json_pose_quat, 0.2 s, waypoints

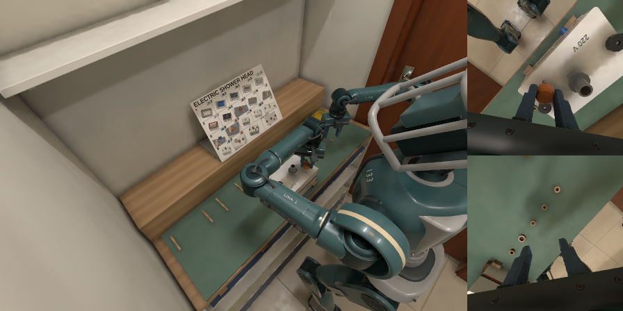R 398 -279 144, 0 0 -100, -65 -76 0, 45. L 362 -35 168, 0 0 -100, 87 49 0, 27. Base. Camera 48 534 936, 56 -38 -74, -66 -74 -13
{"right": {"position": [0.398, -0.279, 0.144], "rotation": [0.001, 0.939, -0.344, 0.000], "gripper": 0.045}, "left": {"position": [0.362, -0.035, 0.168], "rotation": [0.002, -0.503, -0.864, 0.000], "gripper": 0.027}, "base": [0.000, 0.000, 0.000]}

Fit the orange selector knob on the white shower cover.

{"left": {"position": [0.361, -0.036, 0.149], "rotation": [0.000, -0.502, -0.865, 0.000], "gripper": 0.000}}
